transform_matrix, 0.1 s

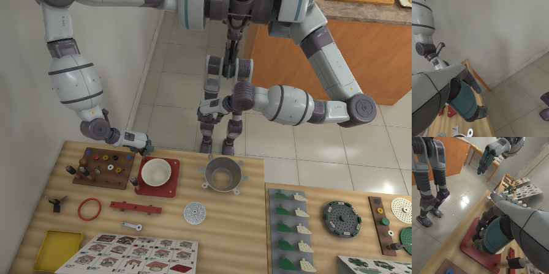R 535 -369 133, -1 1 -100, -11 99 1, 20, tips 21 38 153, 34 78 154, 9 78 154. L 380 -79 197, -1 -3 -100, 3 100 -3, 23, tips 21 -28 153, 22 -88 154, 9 -54 93. Base. Camera 996 -63 1113, -50 -2 -87, -10 99 3
right matrix: -0.994 -0.106 -0.010 0.535 -0.106 0.994 0.005 -0.369 0.009 0.007 -1.000 0.133; gripper: 0.020; thumb: 0.021 0.038 0.153; index: 0.034 0.078 0.154; middle: 0.009 0.078 0.154
left matrix: -1.000 0.029 -0.010 0.380 0.029 0.999 -0.026 -0.079 0.009 -0.027 -1.000 0.197; gripper: 0.023; thumb: 0.021 -0.028 0.153; index: 0.022 -0.088 0.154; middle: 0.009 -0.054 0.093
base: 0.000 0.000 0.000

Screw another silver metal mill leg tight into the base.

right matrix: -0.953 0.302 -0.015 0.533 0.302 0.953 0.007 -0.369 0.017 0.002 -1.000 0.133; gripper: 0.019; thumb: 0.022 0.041 0.152
left matrix: -1.000 0.029 -0.010 0.378 0.029 0.999 -0.027 -0.080 0.009 -0.027 -1.000 0.197; index: 0.022 -0.089 0.154
